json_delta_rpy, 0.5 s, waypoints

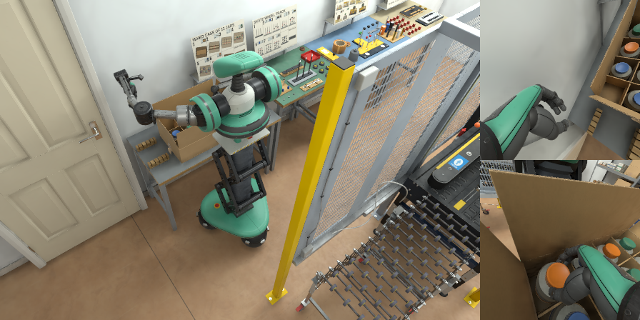R 296 -107 136, -20 -31 -93, -70 71 -9, 48, tips 15 16 124, 24 78 125, 6 80 125, -10 43 56, -22 41 51. L 560 391 382, -23 13 -97, -84 48 26, 17, tips 15 -31 124, 24 -62 125, 6 -63 125, -10 -40 66, -21 -39 59. Base. Camera -1116 808 1765, 51 -37 -78, -58 -81 1

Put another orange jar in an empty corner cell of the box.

{"right": {"position": {"x": 0.3, "y": -0.1, "z": -14.1}, "rotation": {"roll": 0.1, "pitch": -0.6, "yaw": 0.5}, "grip": 0.34, "thumb": {"thumb_x": 1.0, "thumb_y": 12.0, "thumb_z": -2.0}, "index": {"index_x": -1.0, "index_y": -7.0, "index_z": -1.0}, "middle": {"middle_x": 0.0, "middle_y": -5.0, "middle_z": -1.0}, "ring": {"ring_x": -0.4, "ring_y": -0.5, "ring_z": 0.4}, "little": {"little_x": 0.6, "little_y": -0.4, "little_z": 0.5}}, "left": {"position": {"x": -0.4, "y": 0.0, "z": 0.2}, "grip": 0.18, "thumb": {"thumb_x": 0.0, "thumb_y": 0.0, "thumb_z": 0.5}, "index": {"index_x": 0.0, "index_y": 0.1, "index_z": 0.3}, "middle": {"middle_x": 0.6, "middle_y": 0.1, "middle_z": 0.0}, "ring": {"ring_x": 0.0, "ring_y": -0.2, "ring_z": -0.2}, "little": {"little_x": 0.6, "little_y": -0.3, "little_z": -0.9}}}
